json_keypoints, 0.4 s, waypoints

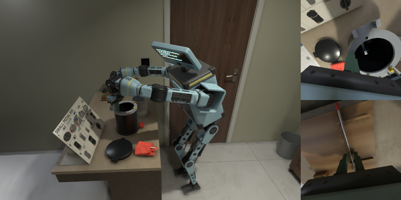R 584 -571 923, 0 0 -100, -96 28 0, 19. L 621 55 1113, 0 -1 -100, -77 -64 1, 0. Base. Camera 655 1130 1773, -22 -84 -50, -96 27 -5
{"right": {"points": [584.1, -570.5, 1042.6, 603.0, -576.0, 922.6, 565.1, -565.1, 922.6]}, "left": {"points": [621.9, 55.9, 1232.8, 613.8, 48.9, 1112.9, 629.2, 61.6, 1112.8]}, "base": [0.0, 0.0, 0.000]}

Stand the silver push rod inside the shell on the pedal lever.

{"right": {"points": [583.5, -570.5, 1040.0, 602.5, -575.9, 920.0, 564.6, -565.1, 920.0]}, "left": {"points": [620.3, 56.2, 1234.0, 613.4, 48.7, 1114.0, 629.4, 62.0, 1114.0]}}
